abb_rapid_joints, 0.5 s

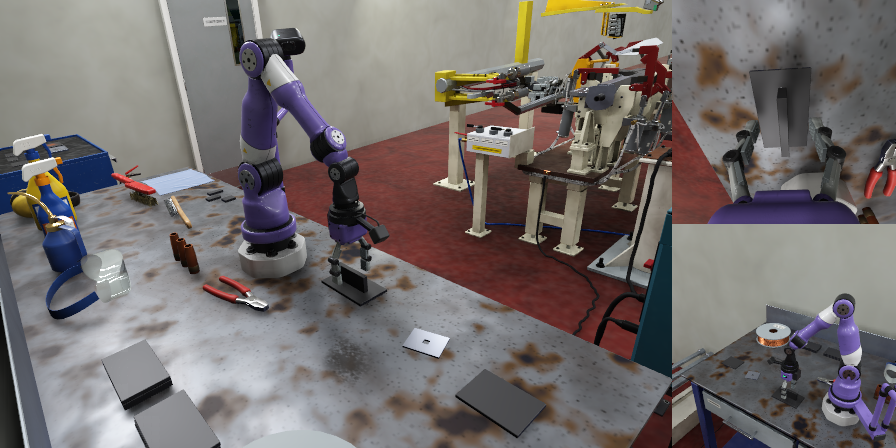R joints 31 7 138 0 35 15, 185 -112 934, 0 0 -100, -72 -70 0, 60. Camera 260 -838 1366, -12 91 -41, 99 9 -8
MoveAbsJ [31.1,7.2,137.8,0.1,34.9,14.7], vmax, fine, tool0;
g_MoveTo 60.1;

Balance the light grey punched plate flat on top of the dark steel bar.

MoveAbsJ [32.9,4.8,131.2,0.1,44.0,11.3], vmax, fine, tool0;
